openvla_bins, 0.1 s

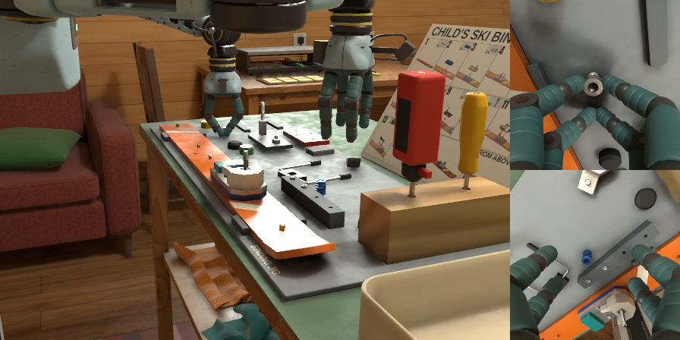R 137 -68 832, 0 95 30, -38 28 -88, 69, tips 19 -43 131, 19 42 131, -19 42 131, -19 -42 131. L -73 -95 1276, 0 95 30, 100 -2 8, 13, tips 19 13 130, 19 -16 130, -19 -5 131, -19 7 131. Base. Camera 1140, 0 -95 -30

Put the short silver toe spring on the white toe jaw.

128 128 128 128 128 128 158 128 128 128 128 128 128 128 128 128 128 128 128 128 121 120 128 137 131 0 128 128 128 128 128 128 128 128 128 128 128 128 128 128 128
